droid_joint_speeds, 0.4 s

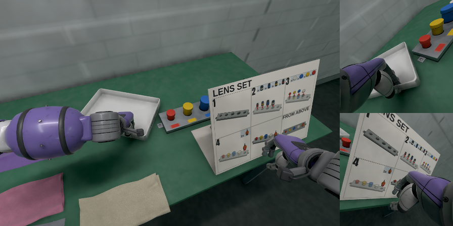R joints 35 71 -40 140 23 -70 66, 383 -233 103, 5 0 -100, 100 0 5, 20, tips 15 29 124, 24 64 125, 6 65 125, -10 40 66. L joints 62 62 -75 123 17 -73 86, 426 231 31, 0 1 -100, -97 -26 0, 0, tips 13 -35 124, 21 -46 124, 3 -51 125, -13 -56 123. Torso joints 475. Base. Head 12 50. Camera 140 16 540, 63 13 -77, 21 -98 0

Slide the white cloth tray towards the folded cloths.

[0.00, 0.00, 0.00, 0.00, 0.00, 0.00, 0.00, 0.79, 0.000, 0.000, 0.000, 0.000, 0.000, 0.000, 0.000, 0.000, 0.000, 0.000, 0.000, 0.000, -0.07, -0.26, 0.04, 0.06, -0.09, -0.54, 0.35, 1.00, 0.000, 0.000, 0.000, 0.000, 0.000, 0.000, 0.000, 0.000, 0.000, 0.000, 0.000, 0.000, 0.000, 0.000, 0.000, 0.000, 0.00, 0.00]
